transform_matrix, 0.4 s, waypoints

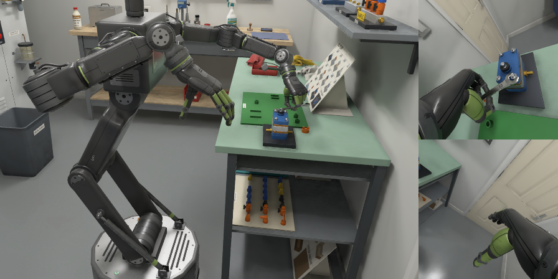R 342 -451 1136, 1 -1 -100, 100 0 1, 96, tips 15 -12 123, 21 106 124, 4 106 125, -13 107 122, -28 104 102. L 619 123 950, 4 -5 -100, -50 86 -6, 2, tips 18 -33 107, 19 -57 108, 7 -43 65, -9 -40 58, -20 -38 54. Base. Camera 454 -1287 1489, -11 89 -44, 99 13 2
right matrix: -0.001 1.000 0.008 0.342 1.000 0.001 -0.008 -0.451 -0.008 0.008 -1.000 1.136; gripper: 0.096; thumb: 0.015 -0.012 0.123; index: 0.021 0.106 0.124; middle: 0.004 0.106 0.125; ring: -0.013 0.107 0.122; little: -0.028 0.104 0.102
left matrix: -0.862 -0.505 0.041 0.619 -0.506 0.861 -0.047 0.123 -0.012 -0.061 -0.998 0.950; gripper: 0.002; thumb: 0.018 -0.033 0.107; index: 0.019 -0.057 0.108; middle: 0.007 -0.043 0.065; ring: -0.009 -0.040 0.058; little: -0.020 -0.038 0.054
base: 0.000 0.000 0.000

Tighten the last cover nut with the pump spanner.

right matrix: -0.001 1.000 0.007 0.342 1.000 0.001 -0.008 -0.451 -0.008 0.007 -1.000 1.136
left matrix: -0.862 -0.505 0.040 0.630 -0.506 0.861 -0.047 0.134 -0.011 -0.061 -0.998 0.954; gripper: 0.000; thumb: 0.018 -0.040 0.104; index: 0.020 -0.050 0.104; ring: -0.009 -0.041 0.057
